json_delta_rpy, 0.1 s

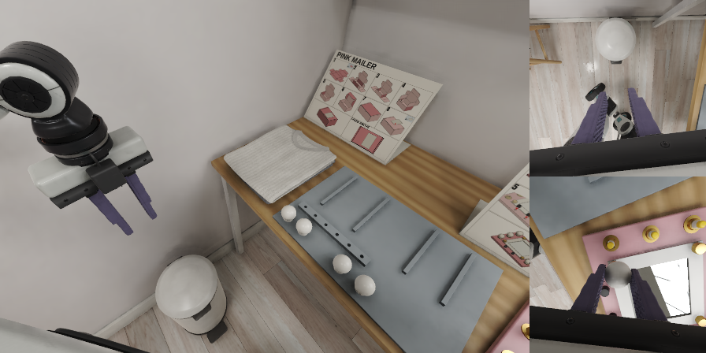R 275 -469 110, 0 0 -100, 39 -92 0, 41. L 319 302 224, 0 0 -100, 86 -51 0, 36. Base. Camera 148 19 585, 67 16 -73, 23 -97 0

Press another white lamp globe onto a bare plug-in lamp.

{"right": {"position": {"x": -9.7, "y": -18.9, "z": -0.1}, "rotation": {"roll": -0.2, "pitch": 0.2, "yaw": 2.2}, "grip": 0.25}}
